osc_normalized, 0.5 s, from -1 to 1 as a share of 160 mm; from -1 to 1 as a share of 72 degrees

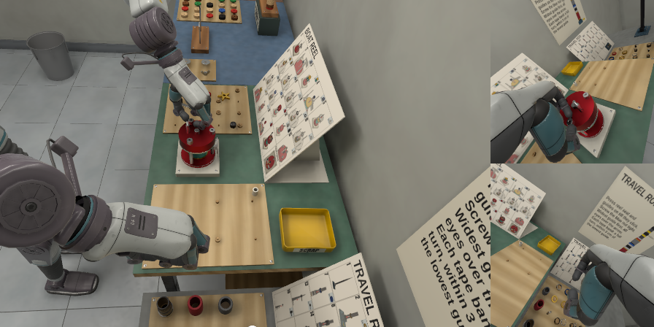R 572 -404 229, 1 0 -100, 100 -1 1, 10, tips 24 37 133, 26 79 135, 9 55 92. L 591 33 107, -1 0 -100, -83 56 0, 7, tips 24 -39 133, 26 -78 135, 9 -53 92. Base. Camera 643 -603 728, 11 62 -78, 99 -7 8

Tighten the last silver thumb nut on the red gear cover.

[0.000, 0.000, 0.000, 0.000, 0.000, 0.000, 0.83, 0.000, 0.000, 0.000, 0.000, 0.000, 0.000, 0.000, 0.000, 0.000, -0.005, 0.008, -0.001, 0.008, 0.000, 0.363, 0.88, 0.000, 0.000, 0.000, 0.000, 0.000, 0.000, 0.000, 0.000, 0.000, 0.000, 0.000, 0.000]
